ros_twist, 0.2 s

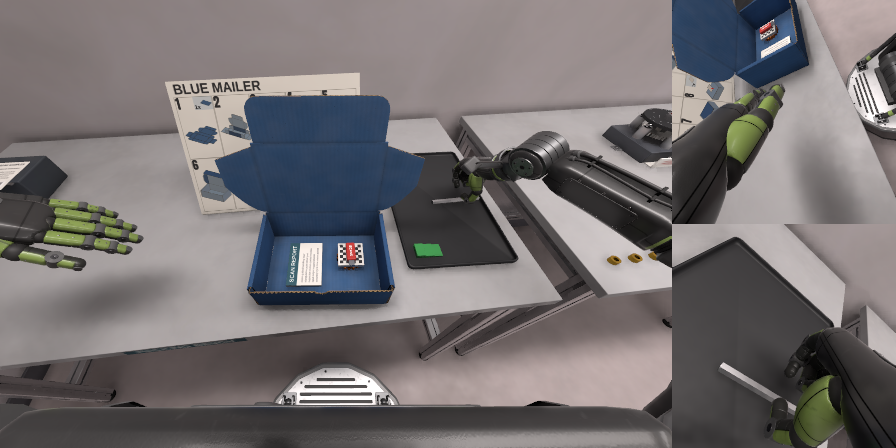R 555 -325 851, 0 0 -100, 99 12 0, 13, tips 17 26 106, 18 66 107, 6 43 74, -10 40 66, -22 39 60. L 271 416 984, -5 13 -99, -34 93 14, 29, tips 55 -104 74, 27 -143 97, 4 -153 102, -17 -145 98, -40 -122 85. Base. Head 0 52. Camera 96 0 1310, 61 0 -79, 0 -100 0

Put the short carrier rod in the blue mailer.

right_twist: {linear: {x: 0.006, y: -0.009, z: -0.051}, angular: {x: 0.00, y: 0.00, z: 0.00}}
right_gripper: {position: 0.011}
right_thumb: {thumb_x: -0.003, thumb_y: 0.011, thumb_z: -0.005}
right_index: {index_x: -0.004, index_y: -0.007, index_z: -0.001}
right_middle: {middle_x: 0.000, middle_y: 0.000, middle_z: 0.000}
right_ring: {ring_x: 0.000, ring_y: 0.000, ring_z: 0.000}
right_little: {little_x: 0.000, little_y: 0.000, little_z: 0.000}
left_twist: {linear: {x: 0.000, y: 0.000, z: 0.000}, angular: {x: 0.00, y: 0.00, z: 0.00}}
left_gripper: {position: 0.029}
left_thumb: {thumb_x: 0.000, thumb_y: 0.000, thumb_z: 0.000}
left_index: {index_x: 0.000, index_y: 0.000, index_z: 0.000}
left_middle: {middle_x: 0.000, middle_y: 0.000, middle_z: 0.000}
left_ring: {ring_x: 0.000, ring_y: 0.000, ring_z: 0.000}
left_little: {little_x: 0.000, little_y: 0.000, little_z: 0.000}
cmd_vel: {linear: {x: 0.000, y: 0.000}, angular: {z: 0.00}}
head: {pan: 0.00, tilt: 0.00}
